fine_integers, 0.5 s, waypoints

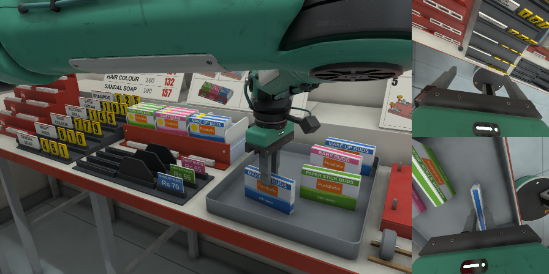R 390 -552 895, 1 0 -100, -91 41 -1, 18. L 557 248 1102, 0 0 -100, 0 -100 0, 110. Base. Camera -194 -627 1226, 87 32 -38, 33 -94 -5
39047,-55185,89457,-16954,26299,-128,1823,55720,24817,110188,-31406,-4,30,11000,0,0,0

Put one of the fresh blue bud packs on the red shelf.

39232,-55000,94374,-16956,26304,-116,1423,55713,24810,110193,-31412,-3,35,11000,2,13,1
